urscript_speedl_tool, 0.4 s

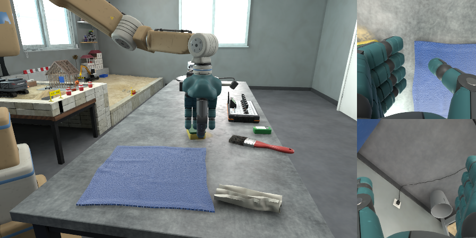R -512 191 60, 0 100 0, 82 0 57, 156, tips 0 -96 181, 43 93 184, 14 93 184, -14 93 184, -43 93 184. L 74 279 745, -1 100 0, -4 0 -100, 42, tips 0 35 181, 43 -32 183, 14 -32 183, -14 -32 183, -43 -32 183. Camera 368, 0 32 95, 100 0 0

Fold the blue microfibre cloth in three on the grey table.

speedl(in_tool([0.000, 0.000, 0.000, 0.00, 0.00, 0.00]), a=5) # right
rq_move(0) # right
set_thumb([0.000, 0.000, 0.000]) # right
set_index([0.000, 0.000, 0.000]) # right
set_middle([0.000, 0.000, 0.000]) # right
set_ring([0.000, 0.000, 0.000]) # right
set_little([0.000, 0.000, 0.000]) # right
speedl(in_tool([0.001, 0.000, 0.015, 0.02, 0.00, 0.00]), a=5) # left
rq_move(187) # left
set_thumb([0.000, 0.000, 0.000]) # left
set_index([0.000, 0.000, 0.000]) # left
set_middle([0.000, 0.000, 0.000]) # left
set_ring([0.000, 0.000, 0.000]) # left
set_little([0.000, 0.000, 0.000]) # left
